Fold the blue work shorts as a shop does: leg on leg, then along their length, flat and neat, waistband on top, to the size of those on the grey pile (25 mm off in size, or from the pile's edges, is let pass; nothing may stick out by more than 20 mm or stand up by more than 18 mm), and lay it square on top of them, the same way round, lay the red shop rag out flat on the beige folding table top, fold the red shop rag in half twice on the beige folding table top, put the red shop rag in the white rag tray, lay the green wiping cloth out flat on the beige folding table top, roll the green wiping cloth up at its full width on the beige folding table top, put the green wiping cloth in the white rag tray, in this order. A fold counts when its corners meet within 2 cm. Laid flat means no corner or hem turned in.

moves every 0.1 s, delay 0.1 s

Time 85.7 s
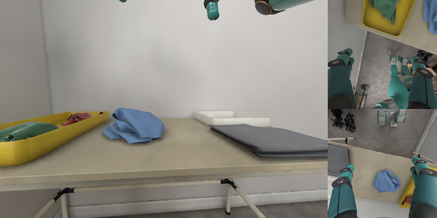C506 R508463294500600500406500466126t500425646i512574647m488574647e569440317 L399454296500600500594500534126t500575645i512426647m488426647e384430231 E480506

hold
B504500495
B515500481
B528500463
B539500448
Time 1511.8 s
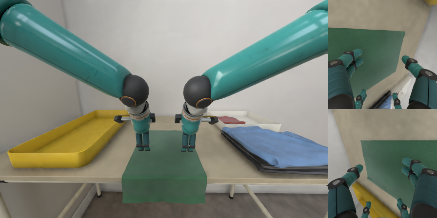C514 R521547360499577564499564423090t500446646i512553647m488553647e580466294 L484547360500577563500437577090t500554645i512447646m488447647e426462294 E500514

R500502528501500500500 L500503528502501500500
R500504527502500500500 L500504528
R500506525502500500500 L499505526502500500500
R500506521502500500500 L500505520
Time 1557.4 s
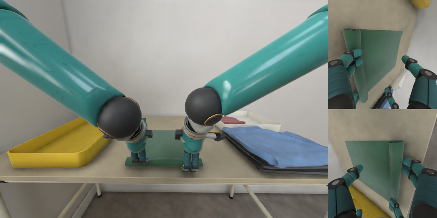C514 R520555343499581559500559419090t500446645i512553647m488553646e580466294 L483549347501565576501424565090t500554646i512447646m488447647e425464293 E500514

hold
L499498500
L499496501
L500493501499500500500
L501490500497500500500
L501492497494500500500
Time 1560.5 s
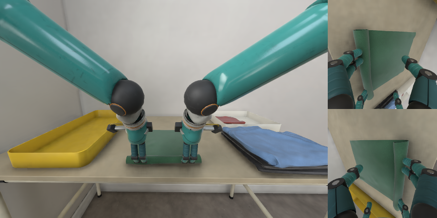C514 R520552349499580560499560420090t500446645i512553647m488553646e579463294 L483552348501580560501440580090t500554646i512447646m488447647e427459293 E500514

R501496507505500500500 L501497506504500500500
R501497506505500500500 L500497506505500500500
R500498505506500499500 L499497506507500500500
R500499505507500500500 L500497507507500500500
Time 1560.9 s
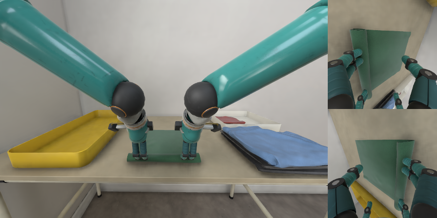C514 R520550352499576565499565424090t500446645i512553647m488553646e579464294 L483550351501576565501435576090t500554646i512447646m488447647e427460294 E500514

R500499506507500500500 L500498507507500500500
R501499507507500500500 L501499506507500500500
R500499506507500500500 L501499505507500500500
R500499505507500500500 L500499505506500500500
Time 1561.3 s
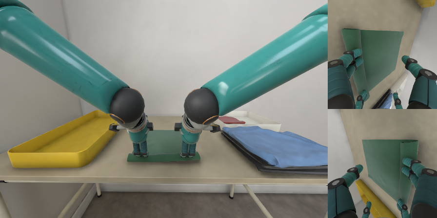C514 R520549354499569573500573431090t500446645i512553647m488553646e579466294 L483549354501569573501427569090t500554646i512447646m488447647e427462294 E500514

R500499504505500500500 L500500504505500499500
R500500502
hold
hold
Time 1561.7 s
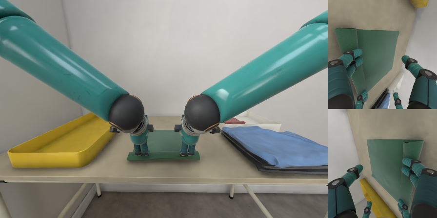C514 R520549356499563577500577437090t500446645i512553647m488553646e579468294 L483549356501564577500423564090t500554646i512447646m488447647e427464294 E500514

hold
L500498501
L500495501
L500491501498500501500
L500489499496500501500
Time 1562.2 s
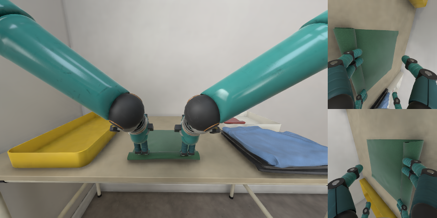C514 R520549356499563577500577437090t500446645i512553647m488553646e579468294 L483548356501563577500423563090t500554646i512447646m488447647e427464294 E500514

L500493493492500500500
L500499486489500500500
L500503484489500500500
L500507485490500500500
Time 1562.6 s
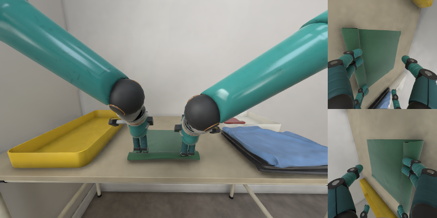C514 R520549356499563577500577437090t500446645i512553647m488553646e579468294 L483545353501572570501430572090t500554646i512447646m488447647e426458293 E500514

L500511488492500500500
R500500501 L500512493494500500500
R500498501 L500513498495500500500
R500496501 L500513502
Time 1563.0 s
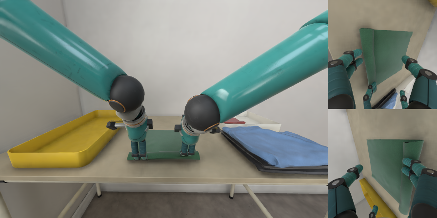C514 R520549356499563577500577437090t500446645i512553647m488553646e579468294 L483549348501580561501439580090t500554646i512447646m488447647e426458293 E500514

R500494500 L499511504
R501492500498500500500 L499508503
R501492498495500500500 L500504503
R500495495492500500500 L500502502
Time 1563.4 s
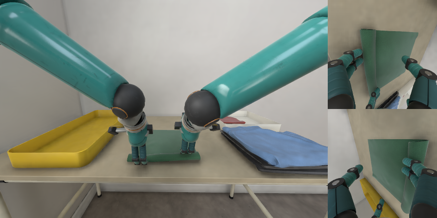C514 R520546356499564577500577436090t500446645i512553647m488553646e579466294 L483554349501581559500441581090t500554646i512447646m488447647e427461294 E500514

R499499489490500500500 L500501501
R499502484489500500500
R499506485489500500500
R500511490491500500500
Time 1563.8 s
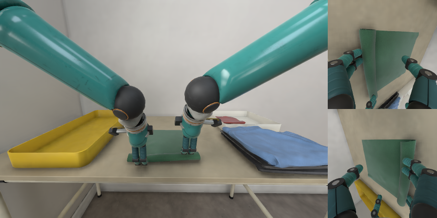C514 R520546352499574567500567426090t500446645i512553647m488553646e580462294 L483555349501581559500441581090t500554646i512447646m488447647e427461294 E500514

R500514496494500500500
R500514501497500500500
R500513503
R500511503499500500500
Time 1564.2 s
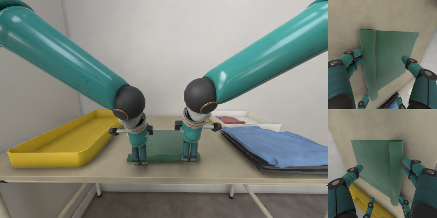C514 R520551349499581559500559419090t500446645i512553647m488553646e579463294 L483555349501581559500441581090t500554646i512447646m488447647e427461294 E500514

R500507503
R500503503
R500502502
hold
